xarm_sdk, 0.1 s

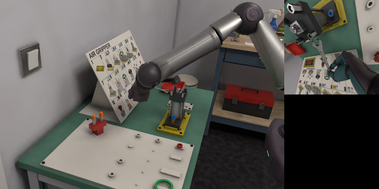R 650 -46 130, 49 -87 -7, 0 8 -100, 0, tips 15 38 124, 17 51 126, 7 45 63, -10 43 56, -22 42 51. Base. Camera 344 881 588, 27 -85 -46, -94 -33 6
arm.set_servo_cartesian([649.8, -45.6, 130.1, -94.0, 2.2, -151.0])
arm.set_gripper_position(0)
arm.move_thumb(15.5, 38.1, 124.2)
arm.move_index(17.3, 51.1, 125.6)
arm.move_middle(6.6, 44.9, 62.6)
arm.move_ring(-9.8, 42.8, 56.2)
arm.move_little(-21.8, 42.0, 51.0)
base.move(0.0, 0.0, 0.0)

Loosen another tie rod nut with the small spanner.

arm.set_servo_cartesian([645.1, -44.4, 128.3, -94.4, 3.7, -150.6])
arm.move_thumb(16.5, 51.6, 119.4)
arm.move_index(18.9, 38.9, 121.5)
arm.move_middle(6.6, 44.9, 62.5)
arm.move_ring(-9.9, 42.7, 56.8)
arm.move_little(-21.3, 41.3, 51.7)
